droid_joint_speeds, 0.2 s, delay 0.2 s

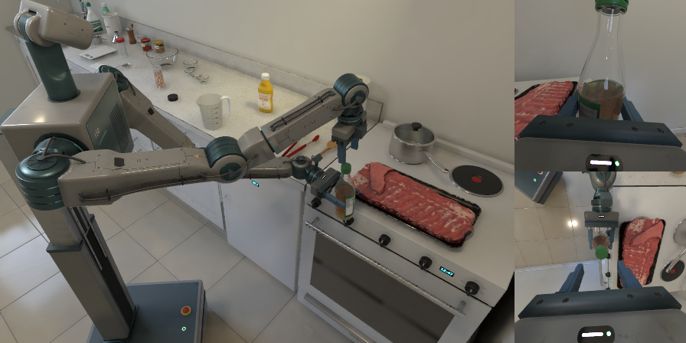R joints 81 -14 35 0 -108 57, 823 -45 1236, 13 8 -99, 67 73 15, 62. L joints 42 -10 50 -106 42 -91, 856 -32 1038, 66 -75 -7, -75 -65 -15, 65. Torso joints 849. Camera 530 -861 1854, 2 77 -64, 100 -5 -3

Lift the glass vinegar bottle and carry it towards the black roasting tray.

[0.00, 0.00, 0.00, 0.00, 0.00, 0.00, 0.43, 0.00, 0.00, 0.01, 0.00, 0.00, 0.00, 0.50, 0.000]
